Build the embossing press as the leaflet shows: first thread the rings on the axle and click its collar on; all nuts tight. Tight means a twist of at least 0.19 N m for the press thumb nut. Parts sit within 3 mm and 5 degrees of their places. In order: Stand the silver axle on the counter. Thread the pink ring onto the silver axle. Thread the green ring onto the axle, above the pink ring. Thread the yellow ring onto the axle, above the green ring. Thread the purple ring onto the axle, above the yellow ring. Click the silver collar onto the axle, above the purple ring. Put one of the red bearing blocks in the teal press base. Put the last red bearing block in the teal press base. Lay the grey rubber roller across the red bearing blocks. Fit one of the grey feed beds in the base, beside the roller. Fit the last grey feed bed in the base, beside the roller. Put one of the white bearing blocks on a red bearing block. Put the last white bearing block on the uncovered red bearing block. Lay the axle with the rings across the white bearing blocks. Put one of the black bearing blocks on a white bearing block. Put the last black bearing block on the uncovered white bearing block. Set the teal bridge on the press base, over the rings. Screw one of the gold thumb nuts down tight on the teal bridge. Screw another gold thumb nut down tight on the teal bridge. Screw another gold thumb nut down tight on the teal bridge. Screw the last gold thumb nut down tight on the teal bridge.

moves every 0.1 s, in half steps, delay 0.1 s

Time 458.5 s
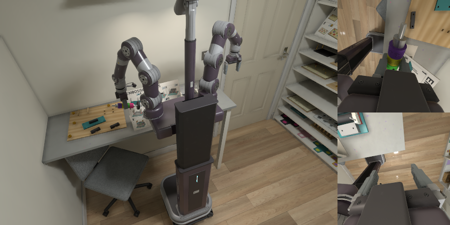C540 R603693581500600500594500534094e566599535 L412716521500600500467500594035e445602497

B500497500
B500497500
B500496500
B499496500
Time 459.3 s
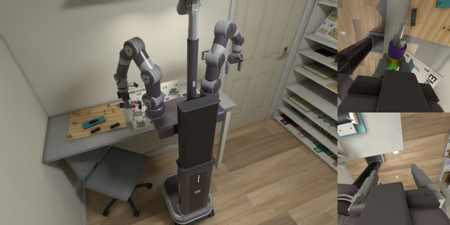C540 R606693582500600500594500534094e569599536 L415716522500600500467500594035e448602498

B499495500
B500495500
B500495500
B499495500
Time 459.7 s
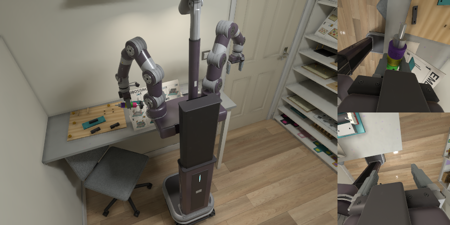C540 R608693582500600500594500534094e572599537 L417716522500600500467500594035e451602498

B499495500
B500495500
B500495500
B499494500
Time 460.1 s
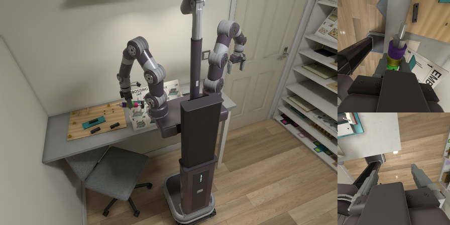C540 R610693583500600500594500534094e574599537 L419716523500600500467500594035e453602499

B499494500
B499495500
B500495500
B500495500
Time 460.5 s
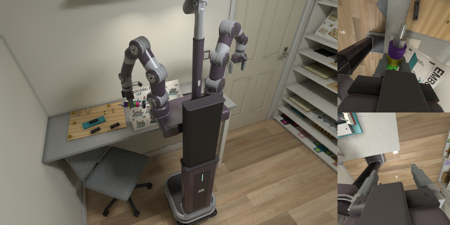C540 R613693583500600500594500534094e576599538 L422716523500600500467500594035e455602500

B499496500
B499496500
B500496500
B500496500
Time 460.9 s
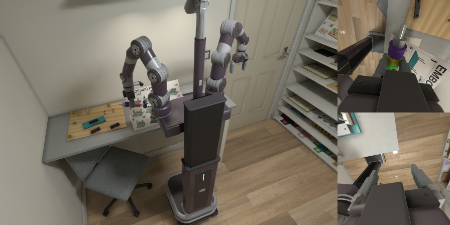C540 R615693584500600500594500534094e578599538 L423716524500600500467500594035e457602500

B500496500
B500497500
B499497500
hold
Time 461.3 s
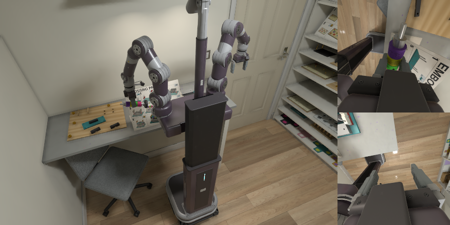C540 R616693584500600500594500534094e580599539 L425716524500600500467500594035e459602500

B500498500
hold
B500498500
hold
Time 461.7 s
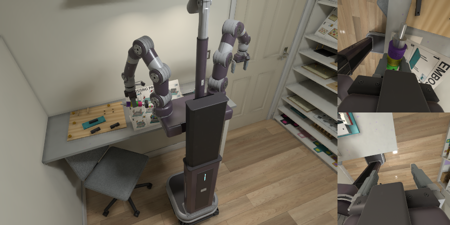C540 R617693584500600500594500534094e580599539 L426716524500600500467500594035e459602501

hold
hold
hold
hold
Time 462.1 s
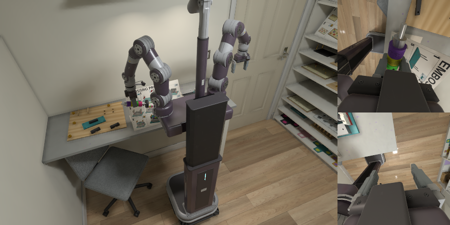C540 R617693584500600500594500534094e580599539 L426716524500600500467500594035e459602501

B500499500
B500498500
B499498500
B499498500
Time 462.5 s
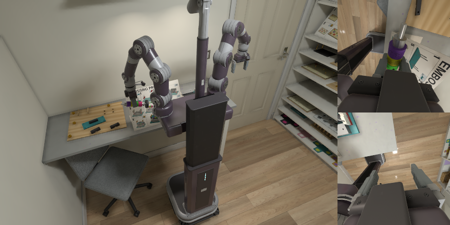C540 R618693585500600500594500534094e581599539 L426716525500600500467500594035e460602501

B500497500
B500497500
B500497500
B500496500
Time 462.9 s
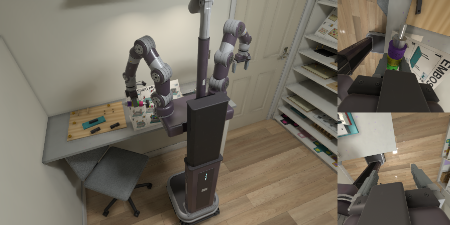C540 R619693585500600500594500534094e582599539 L428716525500600500467500594035e461602501

B499496500
B499496500
B500495500
B500495500
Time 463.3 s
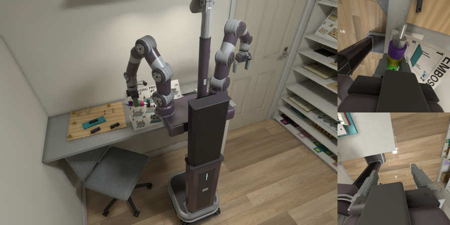C540 R621693585500600500594500534094e584599540 L429716525500600500467500594035e463602502

B499495500
B499495500
B500495500
B500495500
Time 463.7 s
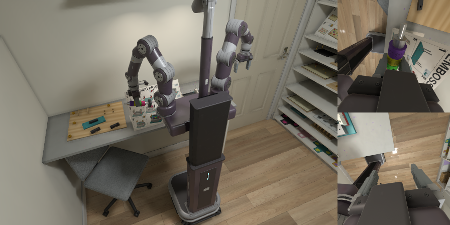C540 R623693586500600500594500534094e586599540 L432716526500600500467500594035e465602502

B499495500
B499495500
B499494500
B500494500
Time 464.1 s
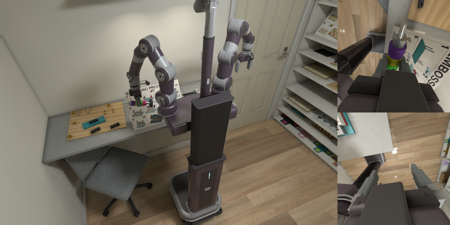C540 R625693586500600500594500534094e589599541 L434716526500600500467500594035e468602502

B500495500
B499495500
B499495500
B500495500
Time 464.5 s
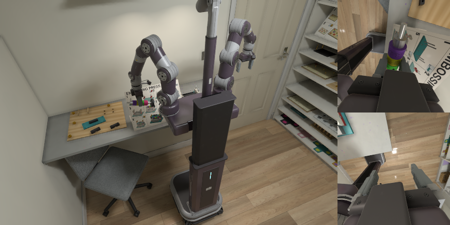C540 R628693587500600500594500534094e591599541 L436716527500600500467500594035e470602503

B500496500
B499496500
B499496500
B500496500
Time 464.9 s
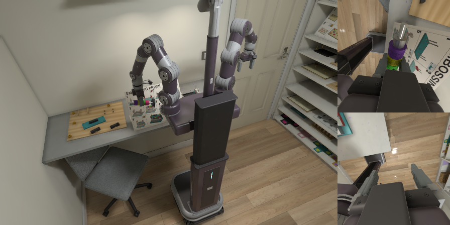C540 R629693587500600500594500534094e593599542 L438716527500600500467500594035e472602503

B500496500
B500496500
B499497500
B499497500
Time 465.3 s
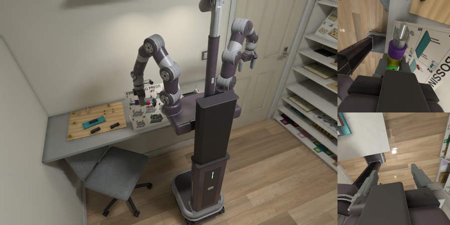C540 R631693588500600500594500534094e594599542 L440716528500600500467500594035e473602504

hold
B500498500
hold
hold
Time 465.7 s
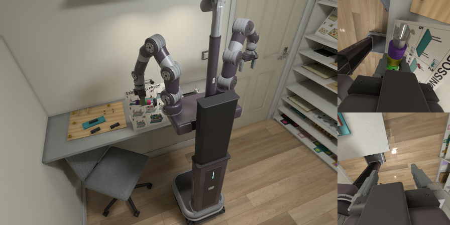C540 R632693588500600500594500534094e595599542 L441716528500600500467500594035e474602504

B500499500
hold
hold
hold
